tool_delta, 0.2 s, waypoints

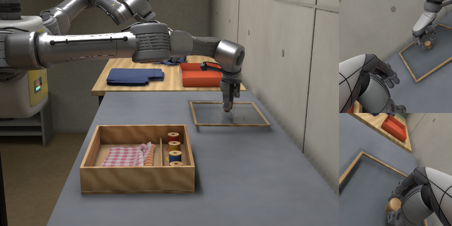R 203 434 1564, 1 100 3, 23 -3 97, 15, tips 16 32 134, 26 64 136, 7 63 135, -11 47 60. L -13 297 1738, 0 100 0, -100 0 -3, 45, tips 14 -20 134, 24 -82 135, 7 -81 135, -11 -81 131. Base. Camera 480, 0 28 96, 100 0 0

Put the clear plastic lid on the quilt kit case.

R500500458500500500485t502528489i497482494m499487494r500500500 L500501500500500500501t500500500i501499500m500500500r500500500 B500500500
